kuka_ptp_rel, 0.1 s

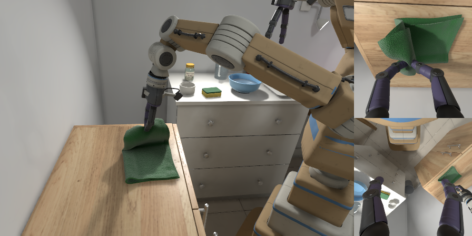R joints 154 -13 -129 51 67 102 -151, 297 31 1176, 0 10 -99, 6 99 10, 126, tips 0 -74 146, 0 74 147. L joints 122 25 -130 59 -78 25 79, 530 397 908, 12 14 -98, -76 65 0, 4, tips 0 2 145, 0 -18 146. Torso joints 385. Camera 76 870 1304, 51 -71 -48, -80 -60 5

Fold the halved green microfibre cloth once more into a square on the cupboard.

L: PTP_REL {A1 -0.15, A2 3.11, A3 0.40, A4 2.37, A5 0.17, A6 -0.39, A7 -0.73}
L: GRIP(0.0)
